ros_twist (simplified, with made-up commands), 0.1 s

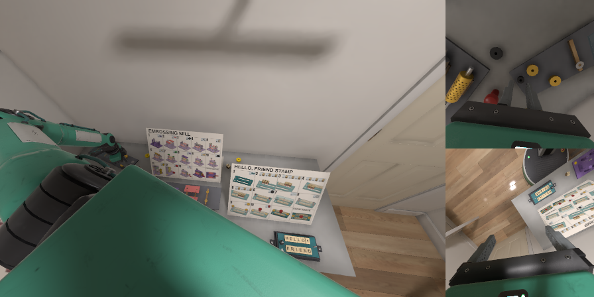R 406 -409 495, 0 0 -100, 0 100 0, 110. L 267 799 55, 0 0 -100, 61 80 0, 26. Base. Head 29 52. Camera 119 37 824, 54 30 -78, 48 -88 0

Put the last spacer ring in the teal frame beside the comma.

right_twist: {linear: {x: 0.000, y: 0.000, z: 0.000}, angular: {x: 0.00, y: 0.00, z: 0.00}}
right_gripper: {position: 0.110}
left_twist: {linear: {x: 0.001, y: 0.000, z: -0.036}, angular: {x: 0.00, y: 0.00, z: 0.00}}
left_gripper: {position: 0.026}
cmd_vel: {linear: {x: 0.000, y: 0.000}, angular: {z: 0.00}}
head: {pan: 0.00, tilt: 0.00}
